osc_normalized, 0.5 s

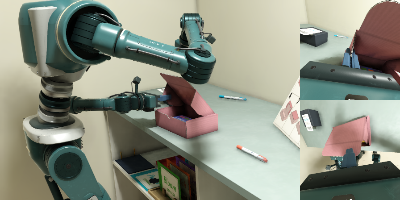R 454 -53 1036, 9 40 -91, 7 -91 -40, 0. L 461 117 913, 99 11 -7, 11 -99 4, 2. Base. Camera -320 -1356 1338, 42 87 -25, 89 -45 -8

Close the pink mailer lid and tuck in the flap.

[-0.006, 0.235, -0.013, 0.025, 0.164, 0.048, 1.00, 0.000, 0.000, 0.000, 0.000, 0.000, 0.000, 1.00, 0.000, 0.000, 0.000]
